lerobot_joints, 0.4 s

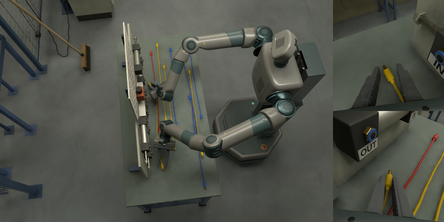R joints 93 5 -127 69 -115 88 -47, 780 -191 867, 38 -67 -64, -87 -49 -1, 15. L joints 93 23 -123 74 -119 91 -49, 763 380 883, 22 73 -64, 96 -29 0, 36. Torso joints 693. Base. Camera 712 777 2715, -1 -38 -93, -99 12 -4
{"right_j1.pos": 92.7, "right_j2.pos": 4.8, "right_j3.pos": -126.8, "right_j4.pos": 69.4, "right_j5.pos": -115.1, "right_j6.pos": 88.1, "right_j7.pos": -46.9, "right_grip.pos": 11, "left_j1.pos": 93.0, "left_j2.pos": 23.4, "left_j3.pos": -122.8, "left_j4.pos": 74.3, "left_j5.pos": -119.3, "left_j6.pos": 91.2, "left_j7.pos": -48.9, "left_grip.pos": 28, "t1.pos": 693.5, "forward.pos": 0.0, "left.pos": 0.0, "turn_left.pos": 0.0}

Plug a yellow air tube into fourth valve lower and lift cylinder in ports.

{"right_j1.pos": 95.2, "right_j2.pos": 5.6, "right_j3.pos": -126.0, "right_j4.pos": 73.0, "right_j5.pos": -114.0, "right_j6.pos": 89.9, "right_j7.pos": -46.2, "right_grip.pos": 0, "left_j1.pos": 91.5, "left_j2.pos": 23.1, "left_j3.pos": -123.1, "left_j4.pos": 73.3, "left_j5.pos": -120.1, "left_j6.pos": 89.9, "left_j7.pos": -48.4, "left_grip.pos": 28, "t1.pos": 693.4, "forward.pos": 0.2, "left.pos": 0.0, "turn_left.pos": 0.0}
